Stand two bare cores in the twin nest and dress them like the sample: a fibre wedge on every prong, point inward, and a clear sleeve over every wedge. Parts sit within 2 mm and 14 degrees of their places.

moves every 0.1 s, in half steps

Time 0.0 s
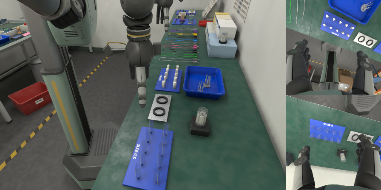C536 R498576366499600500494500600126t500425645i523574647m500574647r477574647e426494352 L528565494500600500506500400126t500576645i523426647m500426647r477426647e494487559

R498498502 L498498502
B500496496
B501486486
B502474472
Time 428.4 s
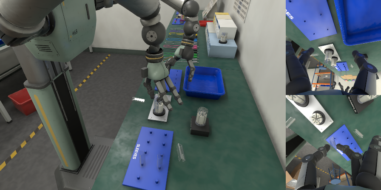C536 R511603390504600492565491425015t500482645i523599633m500515647r477593637e475496341 L545617455478593470580500440105t500562645i523398629m500439647r477398629e518527532

R520500553500500506500
R520500551500500506500
R518500551500498504500
R518498549500498504500
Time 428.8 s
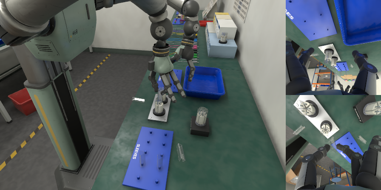C536 R516604402500600492566494425015t500482645i523599633m500515647r477593637e481497352 L545617455478593470580500440105t500562645i523398629m500439647r477398629e518527532

R518496551500498504500
R518496553500500504500
R518498553500500504500
R516498553500498506500
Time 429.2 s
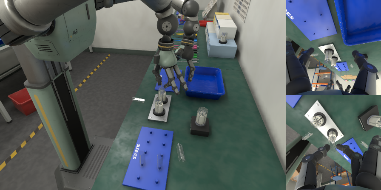C536 R520603414496600492567496426015t500482645i523599633m500515647r477593637e486499364 L545617455478593470580500440105t500562645i523398629m500439647r477398629e518527533

R516498549
R516500545502500504500
R511502538
R509504534500500502500
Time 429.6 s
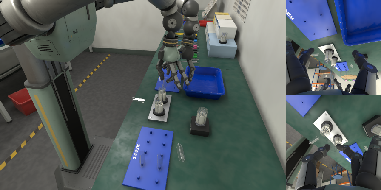C536 R524604424493599492567499426015t500482645i523599633m500515647r477593637e489501375 L545617455478593470580500440105t500562645i523398629m500439647r477398629e518527533

R507504526
R507504518
R504504510500500500500
R502504506
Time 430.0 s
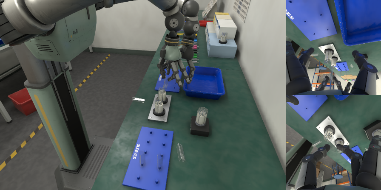C536 R526605429492599492567500426015t500482645i523599633m500515647r477593637e490503381 L545617455478593470580500440105t500562645i523398629m500439647r477398629e518527532

R500502502
hold
hold
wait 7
R498500498502504502500
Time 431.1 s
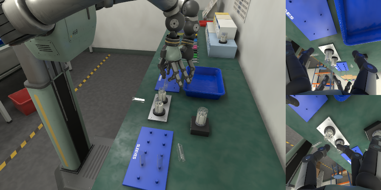C536 R526605429492599492567500426015t500482645i523599633m500515647r477593637e491503381 L545617455478593470580500440105t500562645i523398629m500439647r477398629e518527532

R498504498502508504500
R498506496502510504500
R498506496
R498506498500502500500
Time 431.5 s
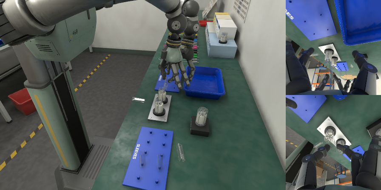C536 R526607429489599494563502422015t500482645i523599633m500515647r477593637e491505380 L545617455478593470580500440105t500562645i523398629m500439647r477398629e518527532

R496506500
R498506500
R498506500
R496506498
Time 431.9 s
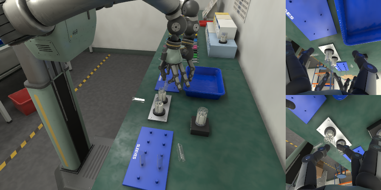C536 R526608429489599493563502422015t500482645i523599633m500515647r477593637e491506381 L545617455478593470580500440105t500562645i523398629m500439647r477398629e518527533

R496506498
R496506498
R496506498
R496506498
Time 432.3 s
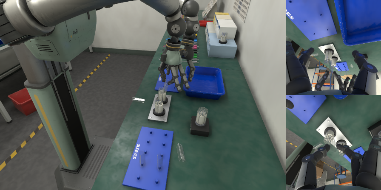C536 R526610429489599493563502422015t500482645i523599633m500515647r477593637e492507381 L545617455478593470580500440105t500562645i523398629m500439647r477398629e518527532

hold
R498500498
hold
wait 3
R498500498500502498500
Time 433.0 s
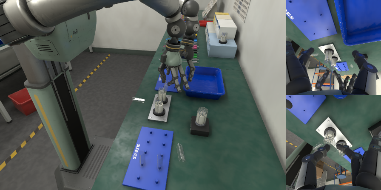C536 R526611429489599493563502422015t500482645i523599633m500515647r477593637e492507381 L545617455478593470580500440105t500562645i523398629m500439647r477398629e518527532

hold
R496502498
R496502498
R496502498
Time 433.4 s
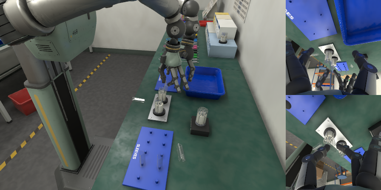C536 R526611429490599493562501422015t500482645i523599633m500515647r477593637e492508381 L545617455478593470580500440105t500562645i523398629m500439647r477398629e518527532

hold
R496500498
R496500498
R496502498
hold
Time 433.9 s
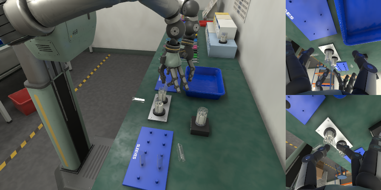C536 R526612429490599493562501422015t500482645i523599633m500515647r477593637e492508380 L545617455478593470580500440105t500562645i523398629m500439647r477398629e518527532

hold
R496498498
R494498498
R494500496500500498500
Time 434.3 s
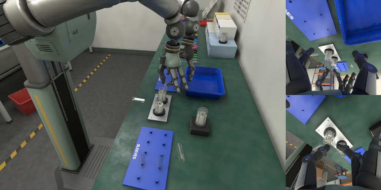C536 R525612429490599493562501422015t500482645i523599633m500515647r477593637e492508380 L545617455478593470580500440105t500562645i523398629m500439647r477398629e518527532

hold
hold
R498500500
R498502502
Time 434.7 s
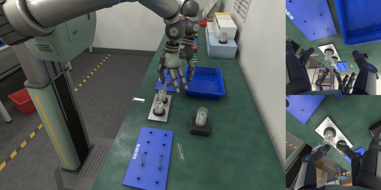C536 R525612428490599493562501422015t500482645i523599633m500515647r477593637e492508380 L545617455478593470580500440105t500562645i523398629m500439647r477398629e518527532

hold
R498502500
hold
hold
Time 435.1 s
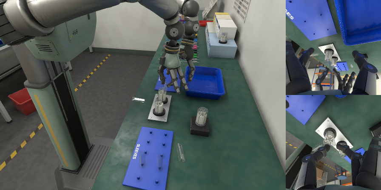C536 R525613429490599493562501422015t500482645i523599633m500515647r477593637e492509380 L545617455478593470580500440105t500562645i523398629m500439647r477398629e518527532

hold
hold
hold
hold
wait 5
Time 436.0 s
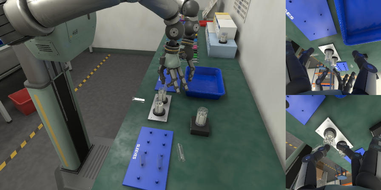C536 R525613429490599493562501422015t500482645i523599633m500515647r477593637e492508380 L545617455478593470580500440105t500562645i523398629m500439647r477398629e518527532

hold
hold
hold
hold
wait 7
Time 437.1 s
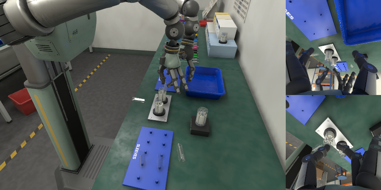C536 R525613429490599493562501422015t500482645i523599633m500515647r477593637e492508380 L545617455478593470580500440105t500562645i523398629m500439647r477398629e518527532

hold
hold
hold
hold
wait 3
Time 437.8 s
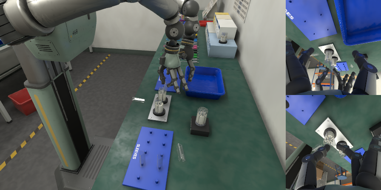C536 R525613429490599493562501422015t500482645i523599633m500515647r477593637e492508380 L545617455478593470580500440105t500562645i523398629m500439647r477398629e518527532

R494498498500500496500
R492498498500500494500
R492498498500500492500
R492498498500500492500
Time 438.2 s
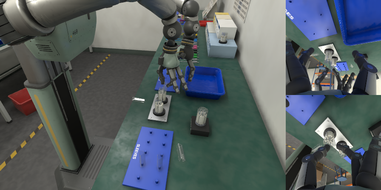C536 R525613429493600493562499422015t500482645i523599633m500515647r477593637e492508379 L545617455478593470580500440105t500562645i523398629m500439647r477398629e518527532

R494498498500500492500
R494500498502498492500
R494502498502500490500
R492502496500500490500
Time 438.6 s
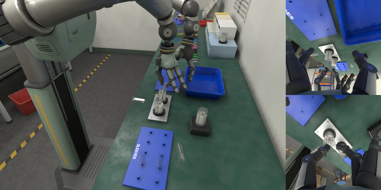C536 R524613429500600494562495422015t500482645i523599633m500515647r477593637e492507376 L545617455478593470580500440105t500562645i523398629m500439647r477398629e518527532

R492502498500500492500
R492502500500500494500
R494502500500500494500
R494504498
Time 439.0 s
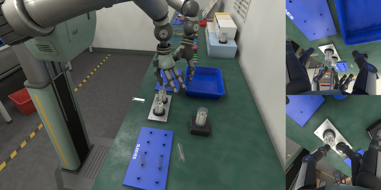C536 R523614429506600493562491422015t500482645i523599633m500515647r477593637e491507375 L545617455478593470580500440105t500562645i523398629m500439647r477398629e518527532

R496502498500500498500
hold
hold
hold
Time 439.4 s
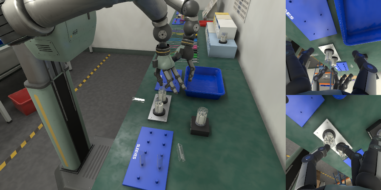C536 R523615429507600493562490422015t500482645i523599633m500515647r477593637e491507375 L545617455478593470580500440105t500562645i523398629m500439647r477398629e518527532

hold
R498498498
hold
hold
